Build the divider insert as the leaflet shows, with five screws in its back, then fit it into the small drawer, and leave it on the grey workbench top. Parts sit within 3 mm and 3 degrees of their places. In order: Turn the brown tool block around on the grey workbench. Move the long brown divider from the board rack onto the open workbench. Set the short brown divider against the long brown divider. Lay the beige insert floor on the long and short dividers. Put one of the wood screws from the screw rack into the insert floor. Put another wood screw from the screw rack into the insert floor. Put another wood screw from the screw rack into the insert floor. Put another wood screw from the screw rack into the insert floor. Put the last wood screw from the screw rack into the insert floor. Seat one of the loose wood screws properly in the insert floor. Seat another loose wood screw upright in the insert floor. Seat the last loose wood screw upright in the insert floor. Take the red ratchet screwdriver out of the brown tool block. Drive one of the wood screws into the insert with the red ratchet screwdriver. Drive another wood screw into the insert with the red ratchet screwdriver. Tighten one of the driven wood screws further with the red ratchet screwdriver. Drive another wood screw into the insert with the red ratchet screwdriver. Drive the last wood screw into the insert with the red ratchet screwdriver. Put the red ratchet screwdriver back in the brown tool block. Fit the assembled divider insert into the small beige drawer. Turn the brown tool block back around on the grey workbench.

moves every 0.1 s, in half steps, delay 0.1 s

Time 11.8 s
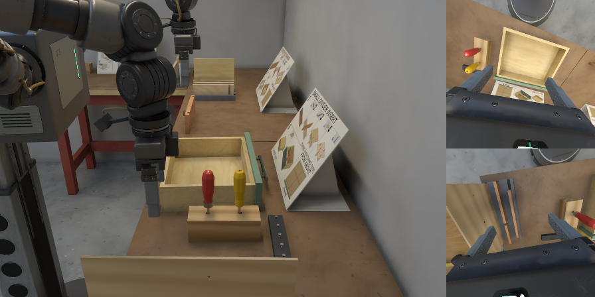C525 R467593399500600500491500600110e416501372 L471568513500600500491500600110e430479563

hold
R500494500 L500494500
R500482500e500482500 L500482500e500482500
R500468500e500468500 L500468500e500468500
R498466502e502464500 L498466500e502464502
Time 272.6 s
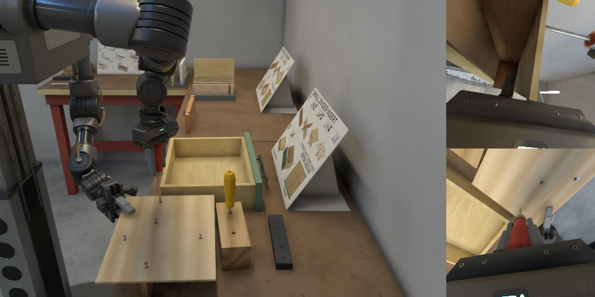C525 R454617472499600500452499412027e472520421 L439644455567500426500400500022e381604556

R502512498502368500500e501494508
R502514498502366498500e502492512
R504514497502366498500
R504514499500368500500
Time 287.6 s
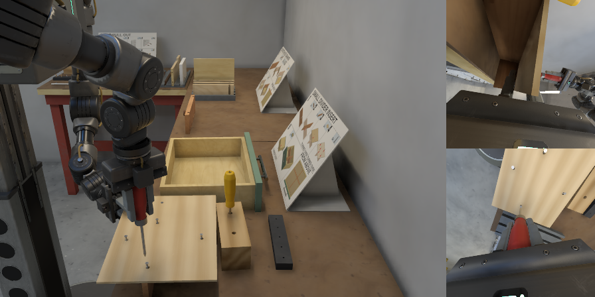C525 R457609408501600500579500562028e435508360 L439644455567500426500400500022e380604556

R504526499498460500500
R504528499498466500500
R504518499500494500500
R500510500500546500500
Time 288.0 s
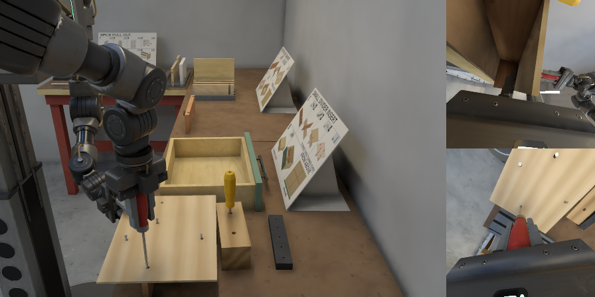C525 R457614408500600499566500575028e437511361 L439644455567500426500400500022e380604556

R498506500500596500500e503506504
R498506500500624498500
R498506498500630500500
R498506498500632500500
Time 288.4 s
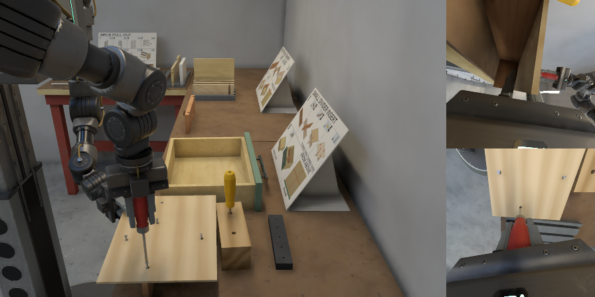C525 R457614408500600499598500522028e437512361 L439644455567500426500400500022e380604556

R498506500500632500500e502504502
R498504500500632500500
R498504502500630500500
R498504502500632500500
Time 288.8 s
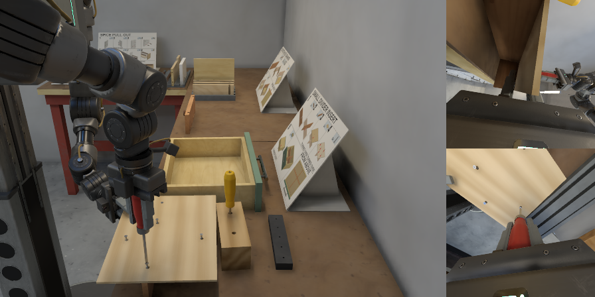C525 R457615408500600500578500437028e436513361 L439644455567500426500400500022e380605556

R498504502500632500500
R498504502500632500500e500504500
R500504502500630500500
R500504502500632500500
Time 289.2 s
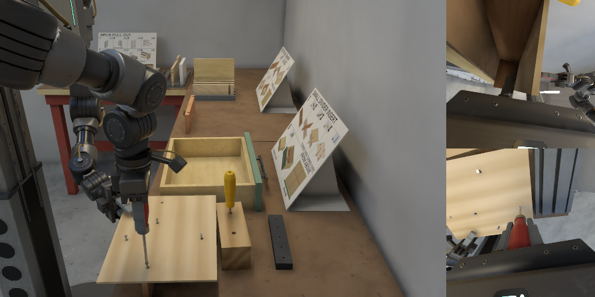C525 R456615408500600500500500400028e436515361 L439644455567500426500400500022e380604556

R500504502502632500500
R502506502502632500500e496510499
R502506502502630500500
R503506504500632500500
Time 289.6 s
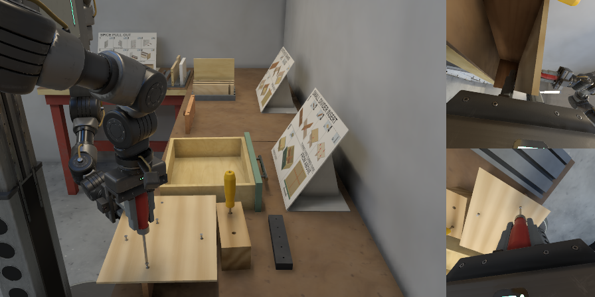C525 R457615408500600500421500438028e435516360 L439644455567500426500400500022e380604556

R503506504500630500500e500506498
R504506501502630500500
R502506500502630500500
R502506500502630500500e496508499
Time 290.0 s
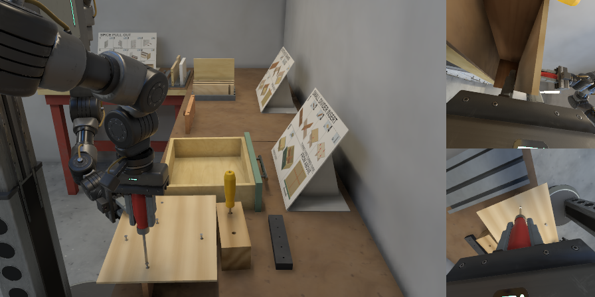C525 R457615409500600500402500522028e435517360 L439644455567500426500400500022e380604556

R502506500502632498500
R502506500502630500500
R502506498502630500500e496506499
R502506498502632500500
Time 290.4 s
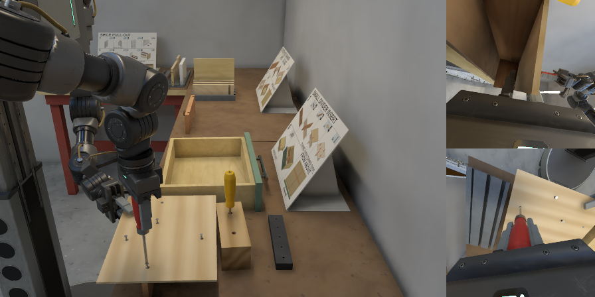C525 R457615409500600499456501590027e434518360 L439644455567500426500400500022e380604556

R502506500502624498500
R502506500502584498500
hold
hold
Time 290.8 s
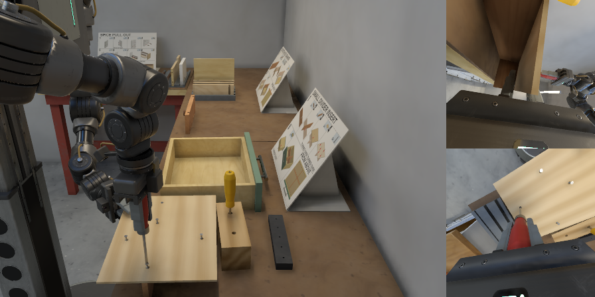C525 R457615408500600499524500597027e434519360 L439644455567500426500400500022e380604556

R502506502500500500500
hold
hold
hold
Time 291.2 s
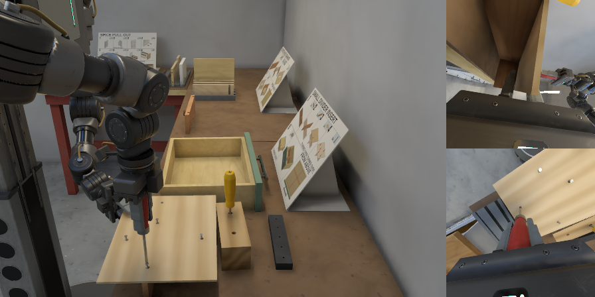C525 R457615408500600499524501597028e434519360 L439644455567500426500400500022e380604556

R500504502502450500500
R502504502502400500500e500496500
R500504502502372500500
R500504502502370500500
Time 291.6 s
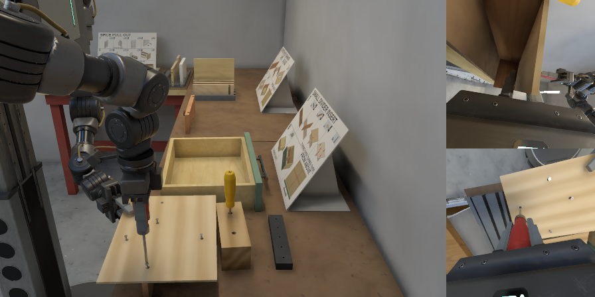C525 R457615408500600499483501599028e434519360 L439644455567500426500400500022e380604556

R500504502500368500500e505496503
R498504502500368500500
R498504502500364500500
R498504502500366500500e502496500
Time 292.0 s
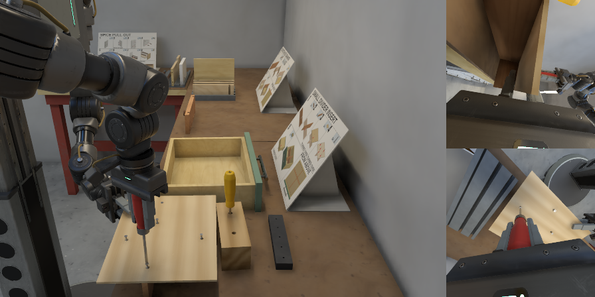C525 R457615409500600500413500549027e435517360 L439644455567500426500400500022e380604556

R498504500500366500500
R500504500500366500500
R500504500500368500500e505494503
R500504498500368500500
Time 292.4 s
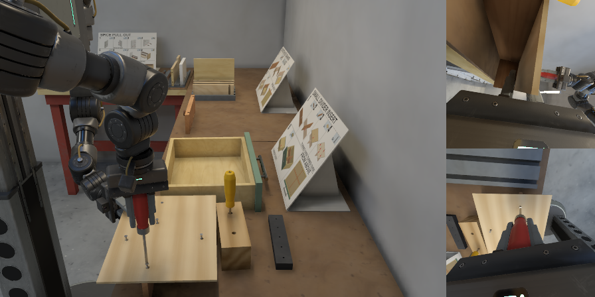C525 R457615409500600500407500462027e435517361 L439644455567500426500400500022e380604556

R502504498500366500500
R502504498500368500500
R502504498502368500500e503494504
R502504498502366498500
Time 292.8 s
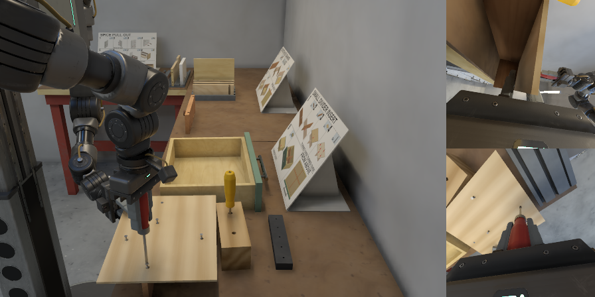C525 R457615409499600499471499404027e436516361 L439644455567500426500400500022e380604556

R504504497502368498500
R504506499502368500500
R504506499500366500500e504494501
R504506499502366500500
